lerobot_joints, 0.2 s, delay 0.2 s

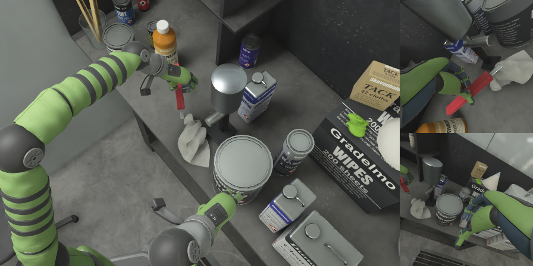R joints -47 7 6 96 -43 68 64, 458 23 381, 3 11 -99, 100 -5 3, 51, tips 15 1 146, 23 68 144, 6 68 144. L joints -4 19 -24 88 19 42 -76, 669 425 166, 10 19 -98, -78 63 4, 23, tips 14 -23 147, 23 -62 143, 6 -60 144. Torso joints 500. Camera 344 -68 1182, 25 29 -92, 77 -64 0
{"right_j1.pos": -47.0, "right_j2.pos": 7.0, "right_j3.pos": 6.1, "right_j4.pos": 96.0, "right_j5.pos": -43.4, "right_j6.pos": 68.1, "right_j7.pos": 64.5, "right_grip.pos": 44, "right_thumb_x.pos": 15.2, "right_thumb_y.pos": 1.4, "right_thumb_z.pos": 145.5, "right_index_x.pos": 23.1, "right_index_y.pos": 67.7, "right_index_z.pos": 143.9, "right_middle_x.pos": 6.0, "right_middle_y.pos": 67.9, "right_middle_z.pos": 143.8, "left_j1.pos": -4.4, "left_j2.pos": 18.7, "left_j3.pos": -24.0, "left_j4.pos": 88.3, "left_j5.pos": 19.3, "left_j6.pos": 42.4, "left_j7.pos": -76.0, "left_grip.pos": 20, "left_thumb_x.pos": 14.2, "left_thumb_y.pos": -23.0, "left_thumb_z.pos": 147.2, "left_index_x.pos": 23.5, "left_index_y.pos": -61.7, "left_index_z.pos": 143.4, "left_middle_x.pos": 5.6, "left_middle_y.pos": -60.4, "left_middle_z.pos": 143.7, "t1.pos": 500.2}

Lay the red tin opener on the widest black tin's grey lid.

{"right_j1.pos": -45.1, "right_j2.pos": 4.4, "right_j3.pos": 4.7, "right_j4.pos": 101.1, "right_j5.pos": -43.8, "right_j6.pos": 62.2, "right_j7.pos": 66.9, "right_grip.pos": 32, "right_thumb_x.pos": 15.3, "right_thumb_y.pos": 14.3, "right_thumb_z.pos": 147.2, "right_index_x.pos": 22.1, "right_index_y.pos": 61.7, "right_index_z.pos": 142.9, "right_middle_x.pos": 6.0, "right_middle_y.pos": 64.0, "right_middle_z.pos": 142.8, "left_j1.pos": -17.9, "left_j2.pos": 5.5, "left_j3.pos": -26.7, "left_j4.pos": 98.9, "left_j5.pos": 2.0, "left_j6.pos": 41.5, "left_j7.pos": -54.1, "left_grip.pos": 7, "left_thumb_x.pos": 16.0, "left_thumb_y.pos": -38.5, "left_thumb_z.pos": 146.5, "left_index_x.pos": 21.9, "left_index_y.pos": -50.4, "left_index_z.pos": 139.5, "left_middle_x.pos": 5.4, "left_middle_y.pos": -54.4, "left_middle_z.pos": 141.3, "t1.pos": 500.2}
